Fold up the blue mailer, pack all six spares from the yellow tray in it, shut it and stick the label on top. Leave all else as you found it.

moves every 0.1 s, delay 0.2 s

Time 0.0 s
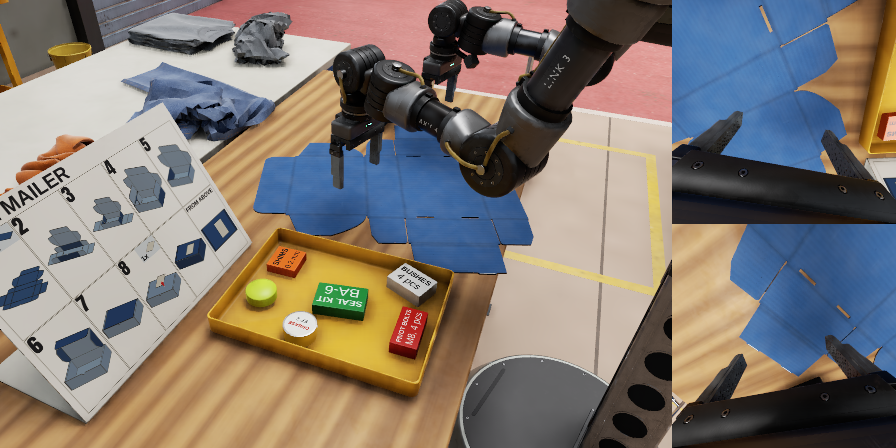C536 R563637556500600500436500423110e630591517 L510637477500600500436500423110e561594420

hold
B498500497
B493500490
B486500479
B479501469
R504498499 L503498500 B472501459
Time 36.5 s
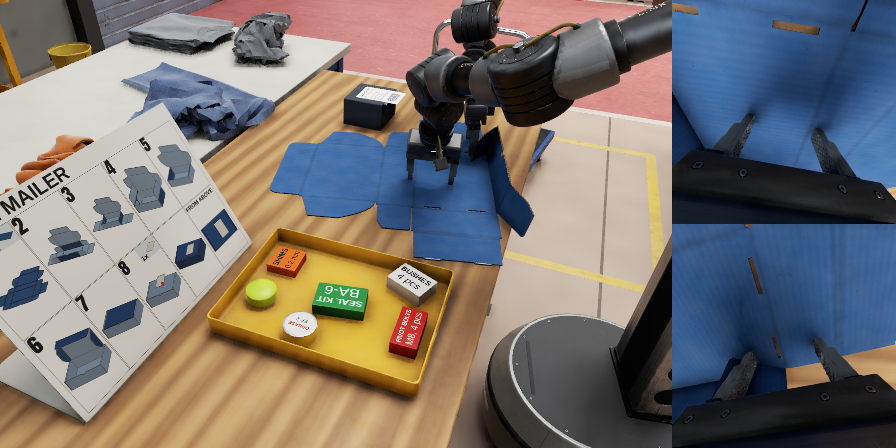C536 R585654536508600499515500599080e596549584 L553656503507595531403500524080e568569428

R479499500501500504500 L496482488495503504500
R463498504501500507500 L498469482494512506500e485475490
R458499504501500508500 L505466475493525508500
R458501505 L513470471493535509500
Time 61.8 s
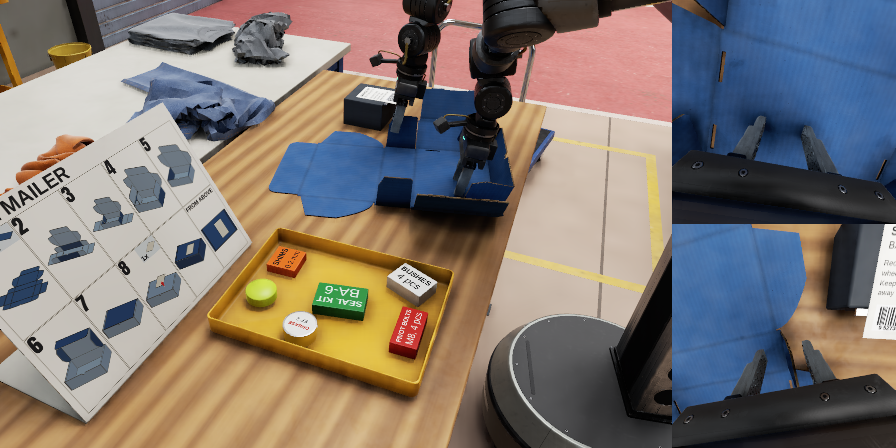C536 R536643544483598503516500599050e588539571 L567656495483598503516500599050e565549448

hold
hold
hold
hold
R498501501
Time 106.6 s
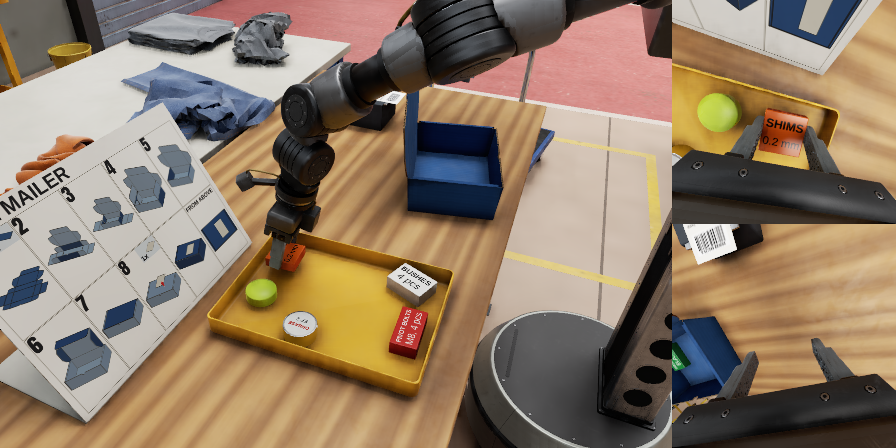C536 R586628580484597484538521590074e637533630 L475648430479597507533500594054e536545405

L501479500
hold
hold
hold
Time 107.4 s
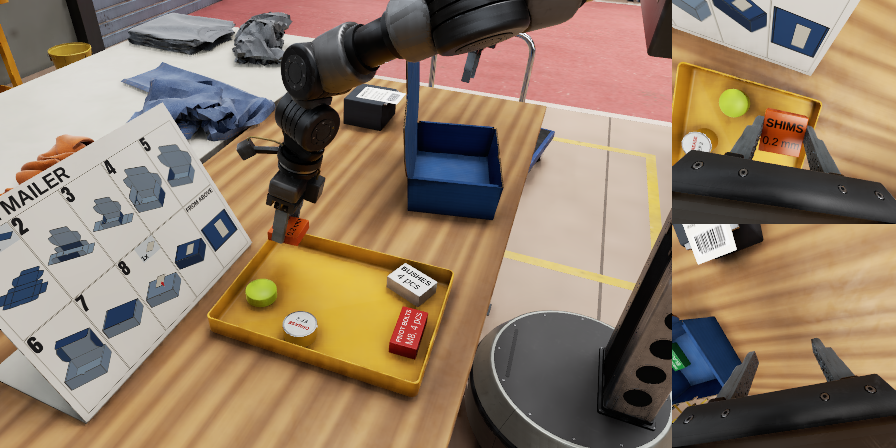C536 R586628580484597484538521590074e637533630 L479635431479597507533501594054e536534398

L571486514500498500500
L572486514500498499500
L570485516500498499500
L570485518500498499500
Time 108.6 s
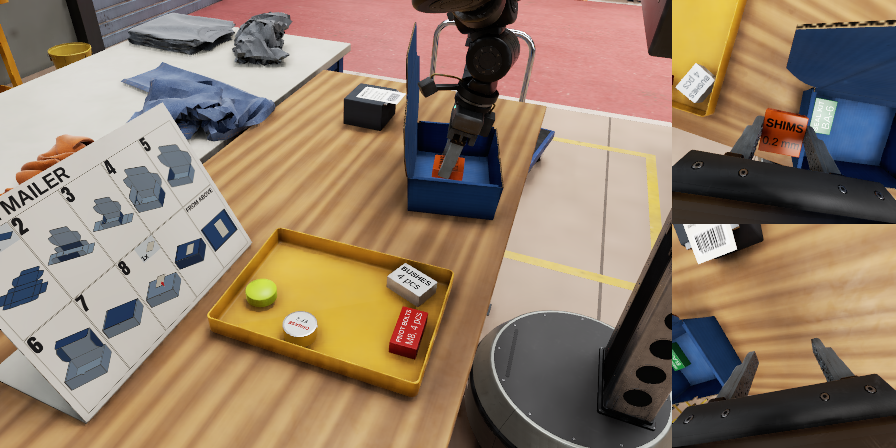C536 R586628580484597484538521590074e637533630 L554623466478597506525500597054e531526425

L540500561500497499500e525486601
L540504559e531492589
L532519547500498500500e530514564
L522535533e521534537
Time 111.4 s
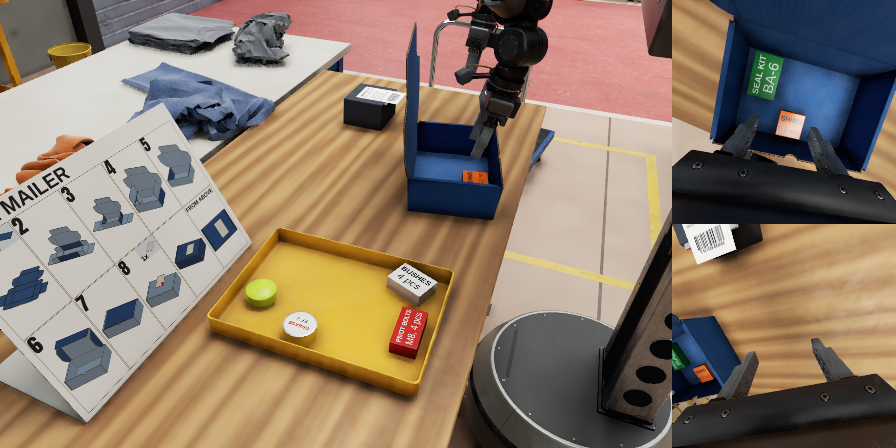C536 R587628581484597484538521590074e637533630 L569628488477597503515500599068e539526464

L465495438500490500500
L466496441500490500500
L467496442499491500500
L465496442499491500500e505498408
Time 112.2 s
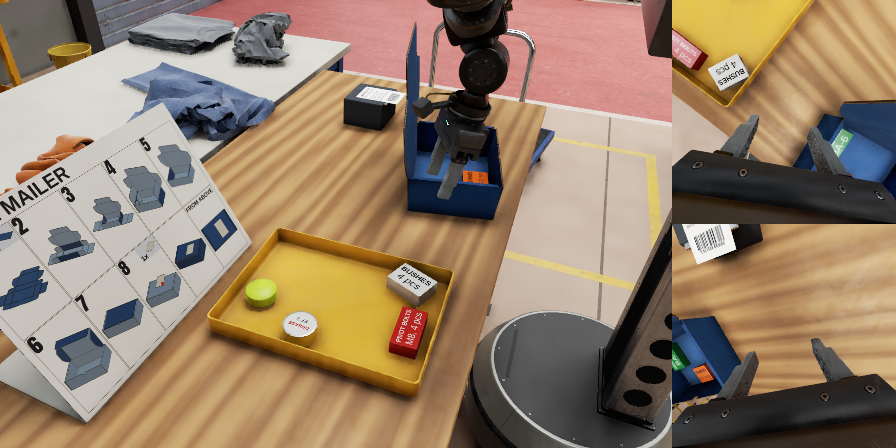C536 R587628580484597484538521590074e637533630 L542624444478597498490500600068e533523404

L451512450500491501500e523504456
Re500500500 L450514454500491501500e517504471
L449515455500491500500
L449514456500491500500
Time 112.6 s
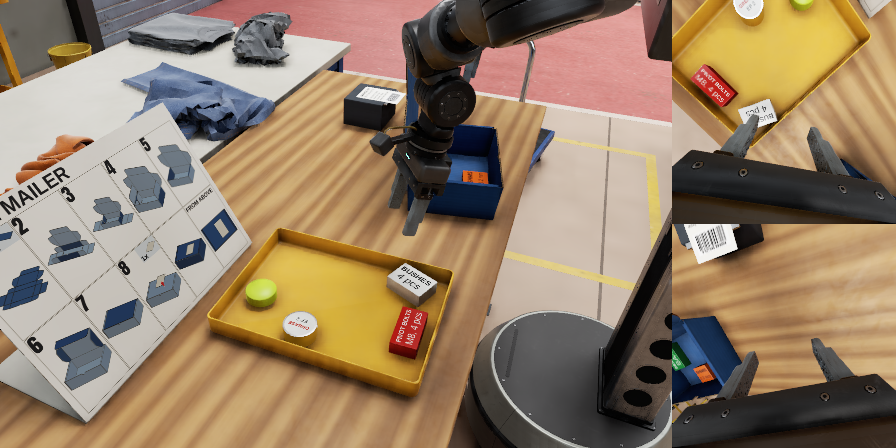C536 R587628580484597484538521590074e637533630 L521629421478598495476500597068e545526375

L450517453500491501500
L448516455500491501500
L448517456500490501500
L452516460499491501500
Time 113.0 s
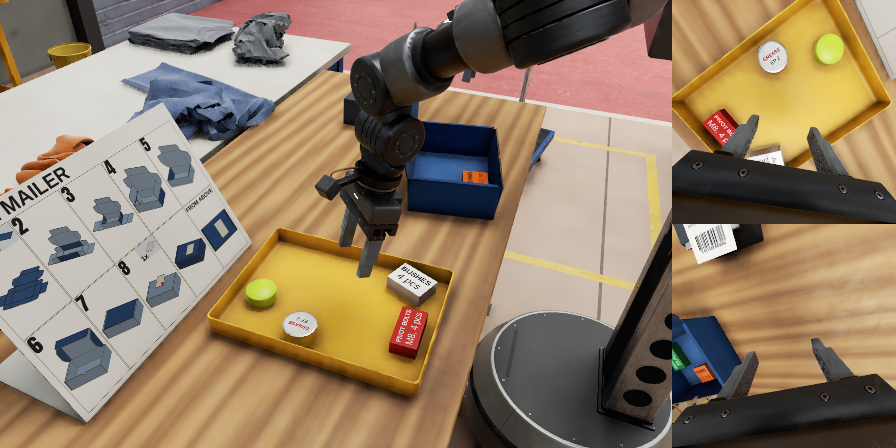C536 R587628580484597484538521590074e637533630 L503634405479598493465500594068e547528372

L459513466499493501500
L471508476500495501500
L486503489
hold
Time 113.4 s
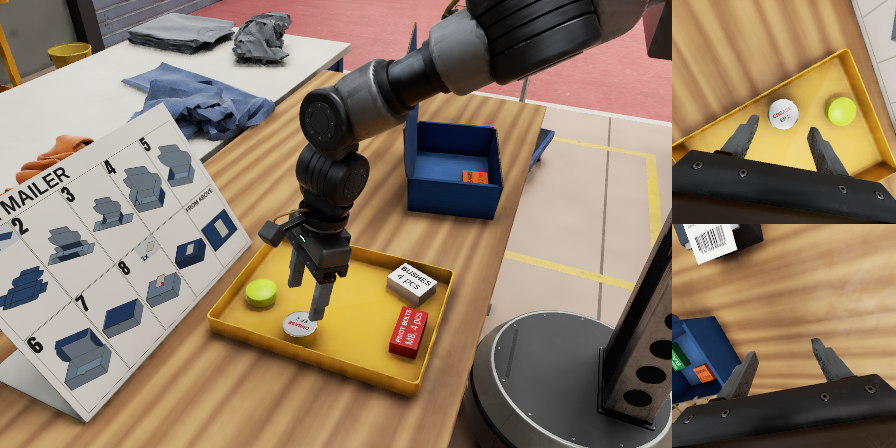C536 R586628580484597484538521590074e637533630 L484640389480597490454500589068e544534379

hold
hold
hold
hold
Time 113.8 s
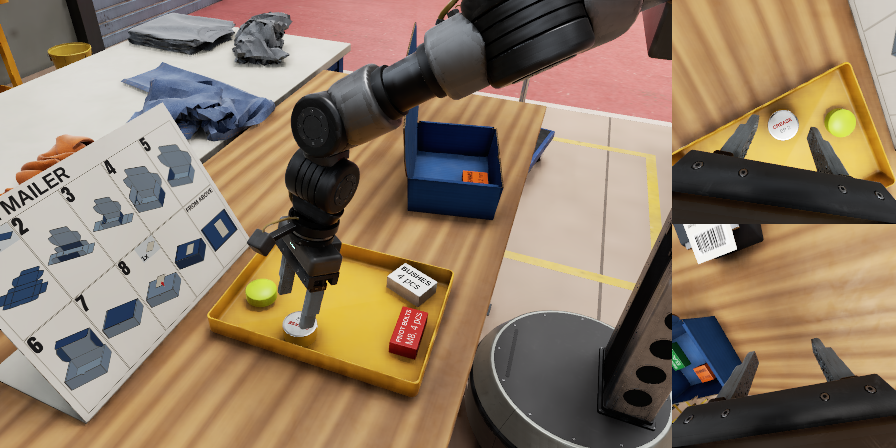C536 R587628580484597484538521590074e637533630 L483640388480597490454499589068e544535379

L500501500
L500501501
hold
hold
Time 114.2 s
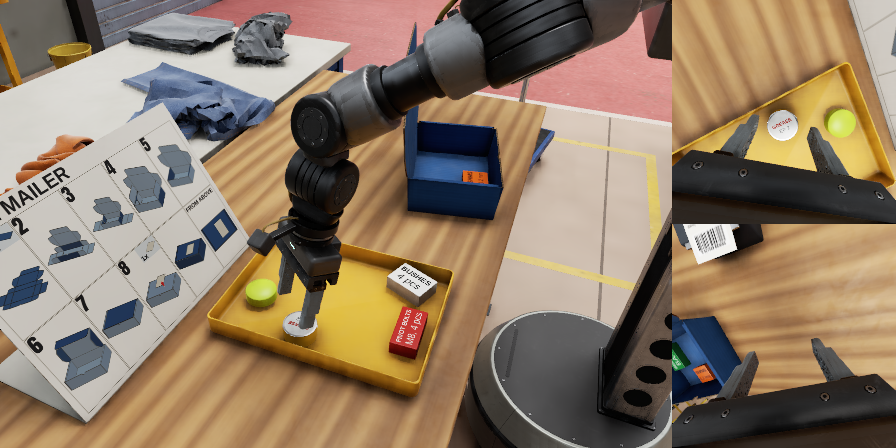C536 R586628580484597484538521590074e637533630 L483641388480597490454500589068e544535379

hold
L502509501
L503518501
L504525502
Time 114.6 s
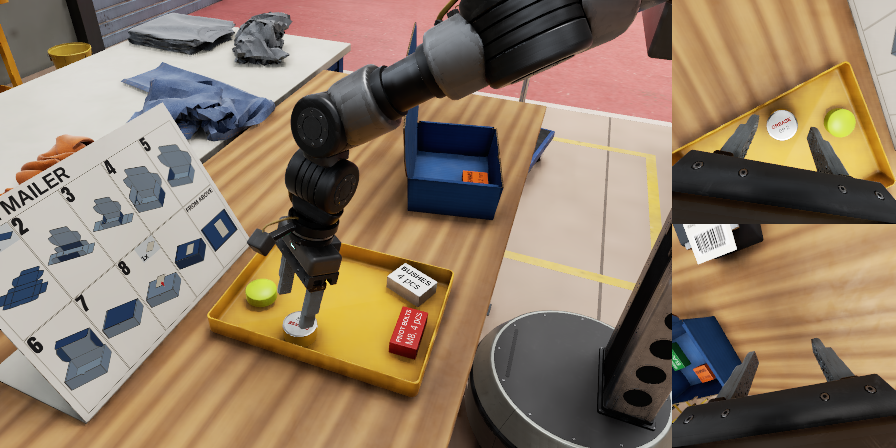C536 R587628580484597484538521590074e637533630 L483641388480597490454499589068e544535379

L502526502
L501525501
L500520501
L500512500
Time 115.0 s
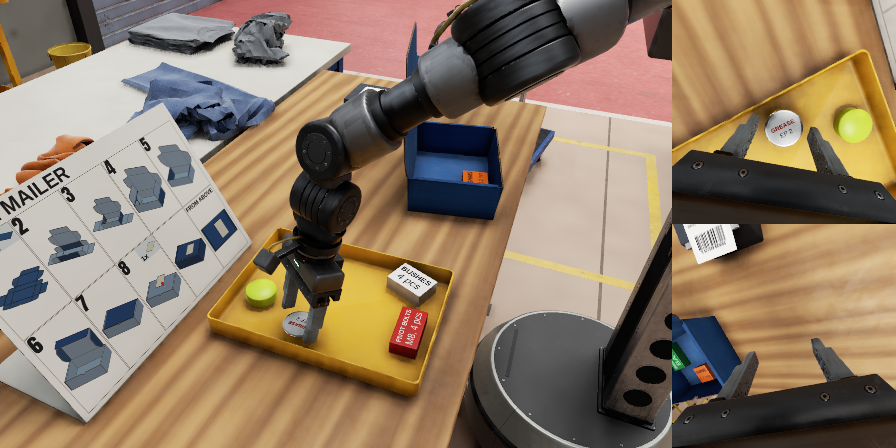C536 R587628580484597484538521590074e637533630 L484651389480597490454500589068e543541382

hold
hold
hold
hold
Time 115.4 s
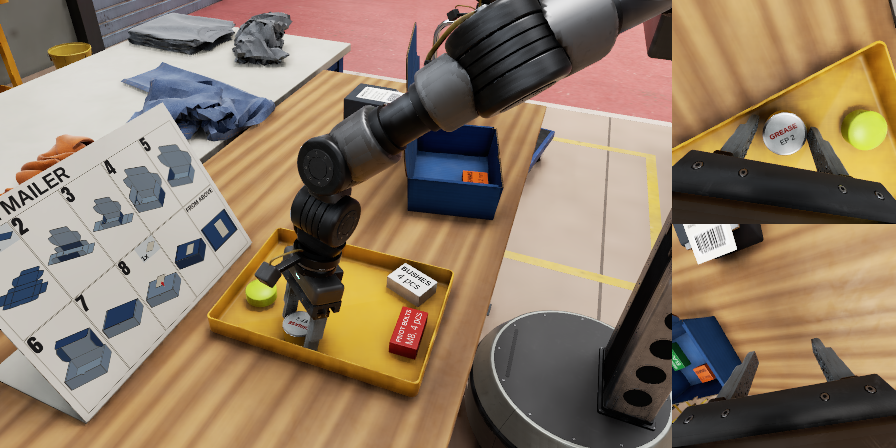C536 R587628580484597484538521590074e637533630 L484655389480597490454500589068e543545385

hold
L501499500
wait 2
L500500500500500499500
hold
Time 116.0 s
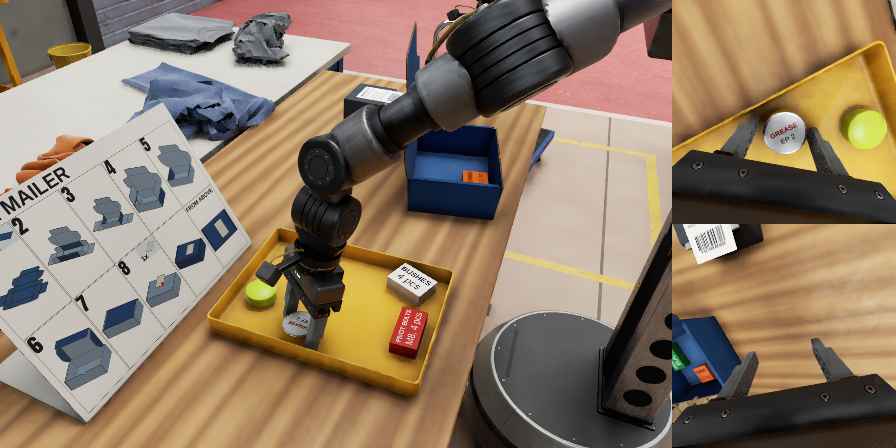C536 R587628580484597484538521590074e637533630 L484655389480597490454500589068e543545384

hold
L500500500500500500460
L500499500500500500460
L500499500500500500460
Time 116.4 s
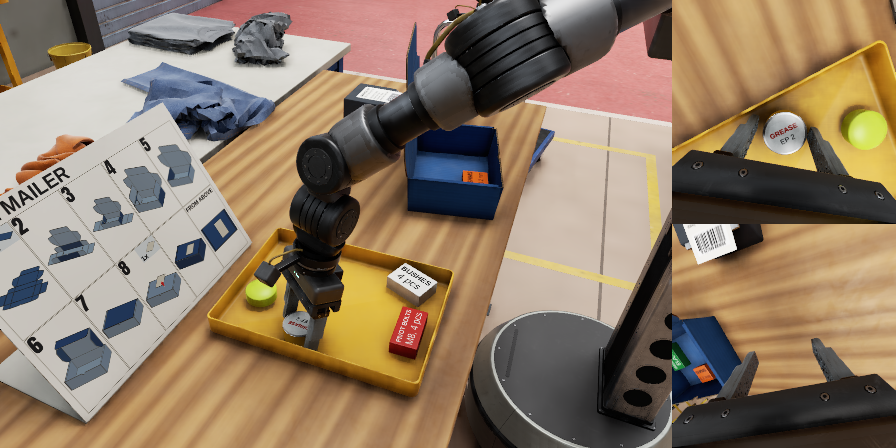C536 R586628580484597484538521590074e637533630 L484655389480598490454500589068e543545385

L500499500500500500460
L500500500500500500460
L500500500500500500490
L500491500500500500490
L500474501500500500490
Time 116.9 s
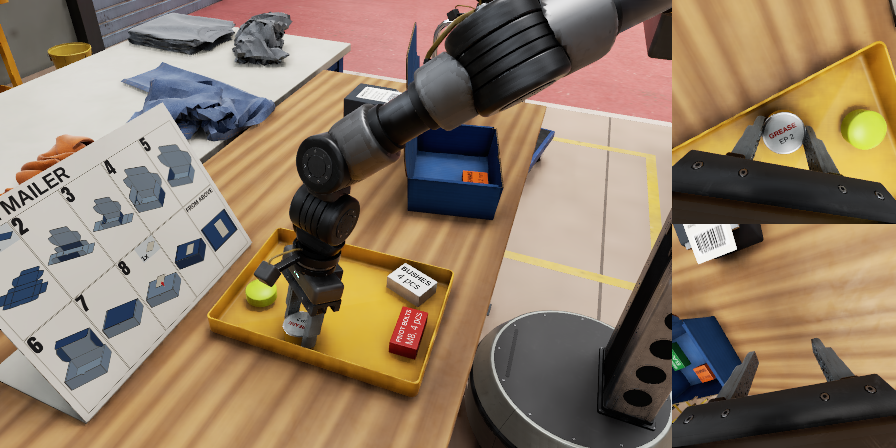C536 R587628580484597484538521590074e637533630 L484654389480598490454500589052e543545385

L500459501
L500453500
L500462499
L500480499
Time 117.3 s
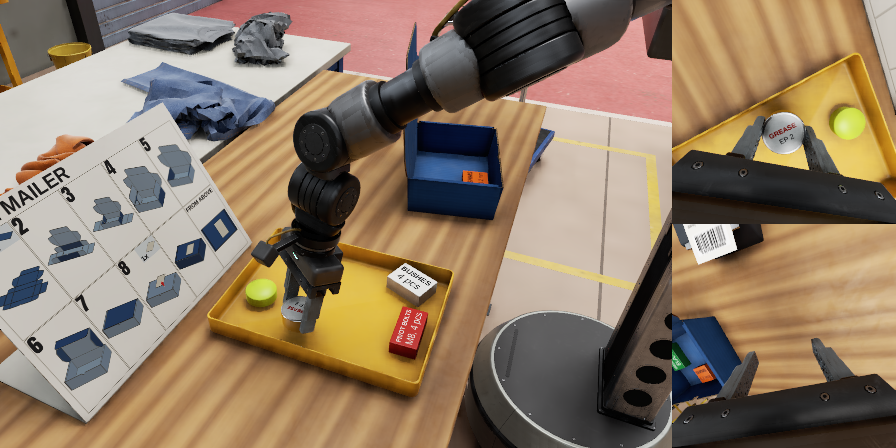C536 R586628580484597484538521590074e637533630 L484644389480597490454500589052e543539381

L500495500
hold
hold
L512496512500502501500
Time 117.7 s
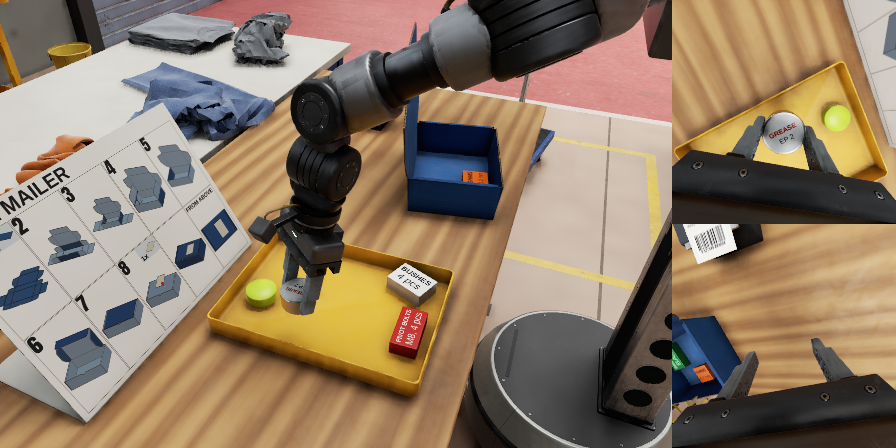C536 R587628580484597484538521590074e637533630 L484636389481598490454500589052e545533377

L525493525500504501500
L538489538500507500500
L546489546500508499500e504491493
L551488550500509499500e501491498
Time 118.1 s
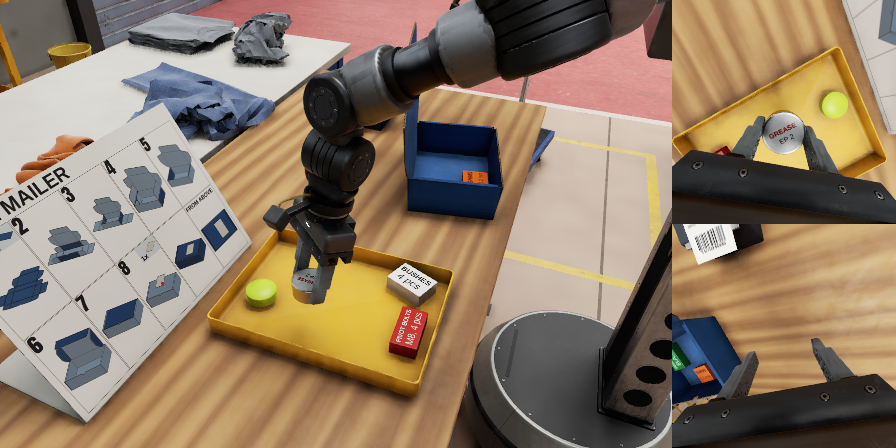C536 R586628580484597484538521590074e637533630 L490635395479597490457500590052e546532375

L551487551500508500500e497492504
L551488550500509500500
L551489550500509499500
L550490550500509499500
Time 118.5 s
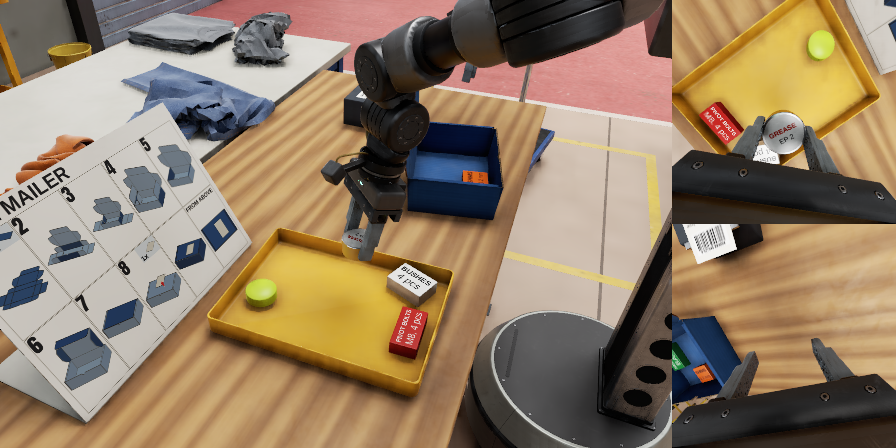C536 R587628580484597484538521590074e637532630 L510630414478597493468500595052e547528373

L549490551500508499500e479497537
L548490553500508499500
L547491556500509499500
L545495559500509499500e476499576
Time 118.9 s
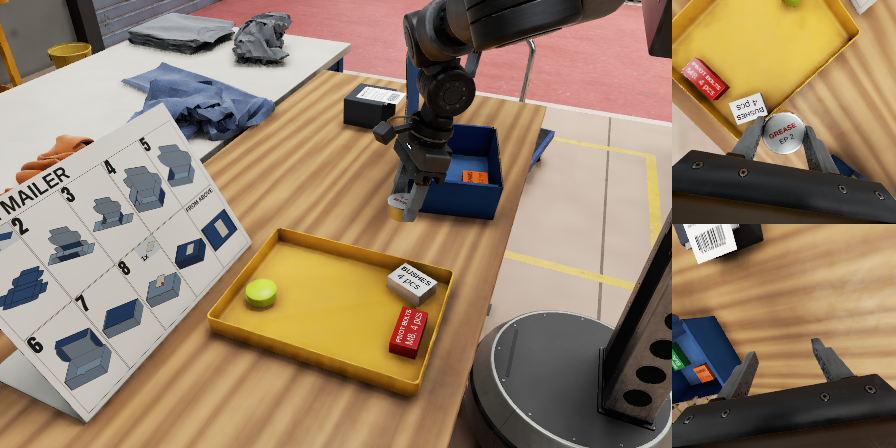C536 R587628580484597484538521590074e637532630 L529626434477597495479500598052e541528382

L543498560499509500500e478494591
L540500561499509500500e486495596
L538502563500509500500e497492599
L536506563500509499500e506496593
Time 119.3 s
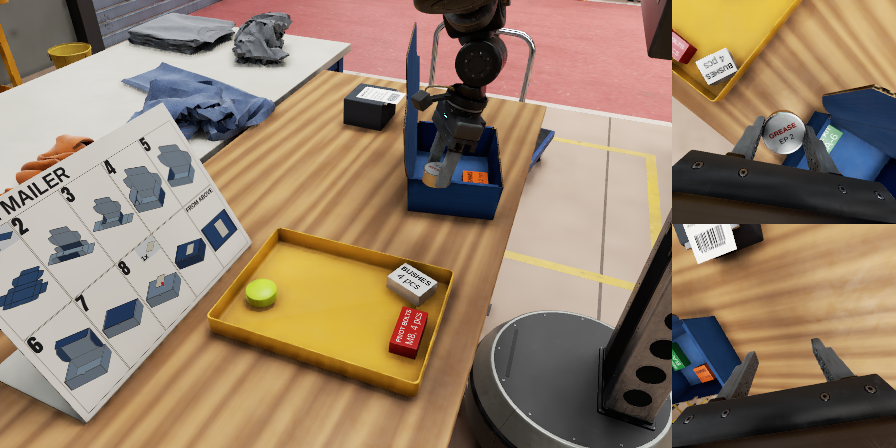C536 R586627580484597484538521590074e637532629 L548624460477597498493500600052e531526421

L533504564500509500500
L533504564500509500500
L533503563501509500500e527496574
L533503564500509499500e530494569
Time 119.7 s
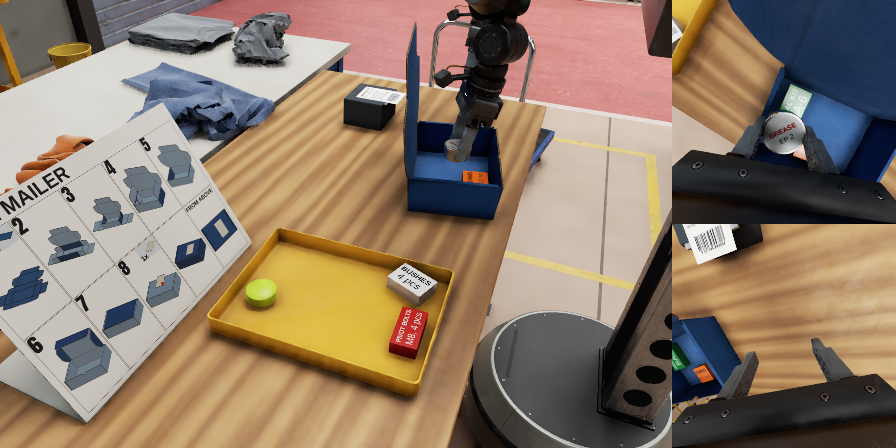C536 R587628580484597484538521590074e637532630 L562626485477597501505501600052e536526455

L532505563500508500500e532500561
L531513559501508500500e532512550
L526523550501507500500e528525537
L517537531e519539519
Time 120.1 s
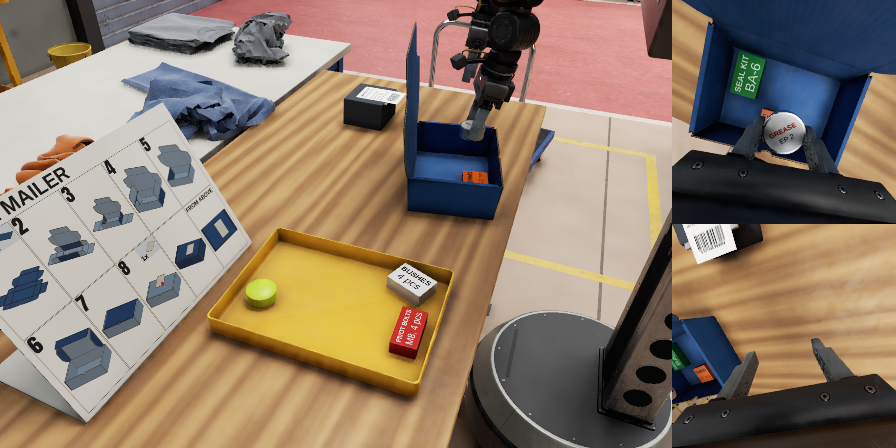C536 R587628580484597484538521590074e637533630 L573628507478597503515501599052e545525476

L507547513e512546505
L500547501e505548492
L498542498e503543488
L499532498e503533490
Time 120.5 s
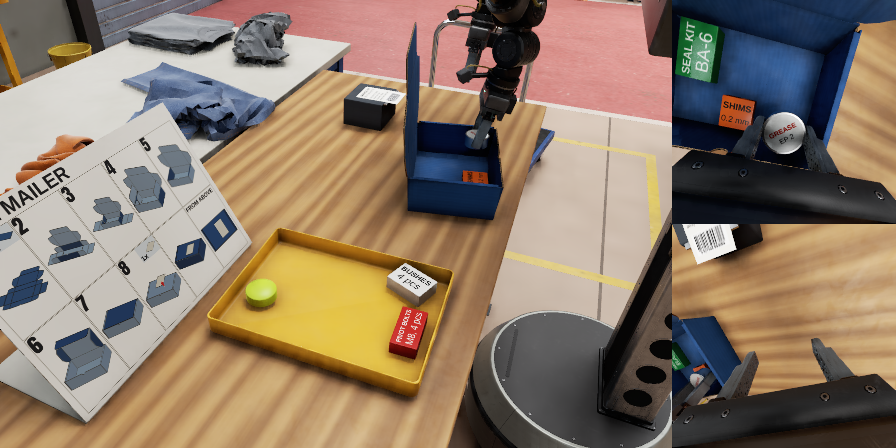C536 R587628580484597484538521590074e637532630 L579645519478598504520501598052e555543485

L499523498e502525491
L499513498
hold
hold
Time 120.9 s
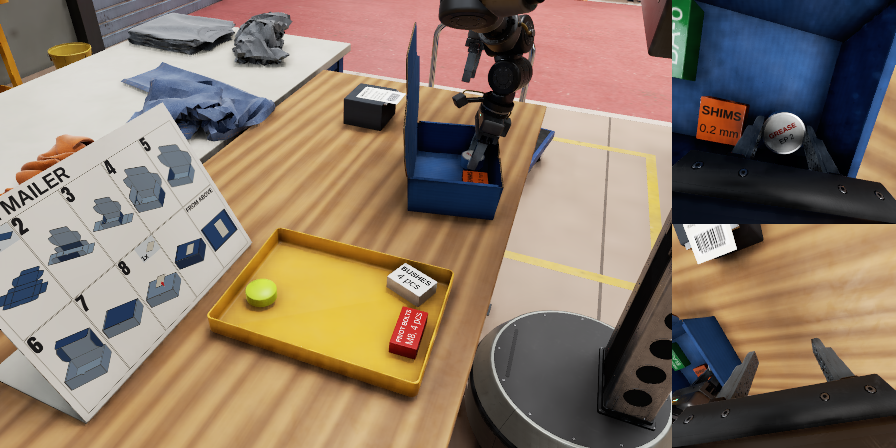C536 R587628580484597484538521590074e637532630 L579654518478598504520500598052e556552483

hold
L499501500500500500514
hold
hold
hold
